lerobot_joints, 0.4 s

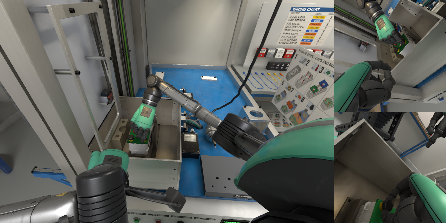R joints 49 35 -33 68 88 -107 -116, 489 -234 978, 15 16 -97, -69 73 1, 9, tips 15 30 124, 16 62 125, 6 45 62, -10 42 56, -22 41 51. L joints 81 15 -91 130 34 -103 68, 319 -62 1072, 26 25 -93, -83 55 -9, 0, tips 33 -78 95, 29 -110 121, 5 -40 64, -10 -37 59, -22 -38 54. Torso joints 364. Base. Head -36 36. Camera 84 -51 1436, 65 -47 -60, -58 -81 2
{"right_j1.pos": 48.6, "right_j2.pos": 35.2, "right_j3.pos": -33.1, "right_j4.pos": 68.0, "right_j5.pos": 87.6, "right_j6.pos": -107.0, "right_j7.pos": -116.5, "right_grip.pos": 9, "right_thumb_x.pos": 15.2, "right_thumb_y.pos": 29.7, "right_thumb_z.pos": 123.9, "right_index_x.pos": 16.3, "right_index_y.pos": 61.9, "right_index_z.pos": 125.1, "right_middle_x.pos": 6.5, "right_middle_y.pos": 45.3, "right_middle_z.pos": 62.2, "right_ring_x.pos": -10.4, "right_ring_y.pos": 42.3, "right_ring_z.pos": 56.0, "right_little_x.pos": -21.8, "right_little_y.pos": 41.4, "right_little_z.pos": 51.0, "left_j1.pos": 80.7, "left_j2.pos": 14.8, "left_j3.pos": -90.8, "left_j4.pos": 130.5, "left_j5.pos": 33.7, "left_j6.pos": -103.4, "left_j7.pos": 68.5, "left_grip.pos": 0, "left_thumb_x.pos": 32.6, "left_thumb_y.pos": -77.6, "left_thumb_z.pos": 94.6, "left_index_x.pos": 28.7, "left_index_y.pos": -109.6, "left_index_z.pos": 121.3, "left_middle_x.pos": 5.4, "left_middle_y.pos": -40.3, "left_middle_z.pos": 64.3, "left_ring_x.pos": -9.7, "left_ring_y.pos": -37.4, "left_ring_z.pos": 58.9, "left_little_x.pos": -22.2, "left_little_y.pos": -37.8, "left_little_z.pos": 54.0, "t1.pos": 363.9, "forward.pos": 0.0, "left.pos": 0.0, "turn_left.pos": 0.0, "pan.pos": -35.6, "tilt.pos": 35.5}

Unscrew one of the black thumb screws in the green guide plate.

{"right_j1.pos": 44.6, "right_j2.pos": 38.0, "right_j3.pos": -30.4, "right_j4.pos": 74.2, "right_j5.pos": 88.5, "right_j6.pos": -101.5, "right_j7.pos": -108.5, "right_grip.pos": 8, "right_thumb_x.pos": 15.2, "right_thumb_y.pos": 29.5, "right_thumb_z.pos": 123.9, "right_index_x.pos": 16.3, "right_index_y.pos": 62.4, "right_index_z.pos": 125.6, "right_middle_x.pos": 6.5, "right_middle_y.pos": 44.9, "right_middle_z.pos": 62.5, "right_ring_x.pos": -10.6, "right_ring_y.pos": 42.7, "right_ring_z.pos": 55.8, "right_little_x.pos": -21.3, "right_little_y.pos": 41.1, "right_little_z.pos": 51.5, "left_j1.pos": 80.7, "left_j2.pos": 14.7, "left_j3.pos": -90.8, "left_j4.pos": 130.5, "left_j5.pos": 33.8, "left_j6.pos": -103.6, "left_j7.pos": 68.5, "left_grip.pos": 0, "left_thumb_x.pos": 32.8, "left_thumb_y.pos": -77.9, "left_thumb_z.pos": 95.0, "left_index_x.pos": 29.3, "left_index_y.pos": -109.0, "left_index_z.pos": 121.3, "left_middle_x.pos": 5.4, "left_middle_y.pos": -40.3, "left_middle_z.pos": 64.2, "left_ring_x.pos": -9.5, "left_ring_y.pos": -37.6, "left_ring_z.pos": 59.6, "left_little_x.pos": -22.1, "left_little_y.pos": -37.8, "left_little_z.pos": 54.0, "t1.pos": 363.5, "forward.pos": 0.0, "left.pos": 0.0, "turn_left.pos": 0.0, "pan.pos": -35.6, "tilt.pos": 35.5}
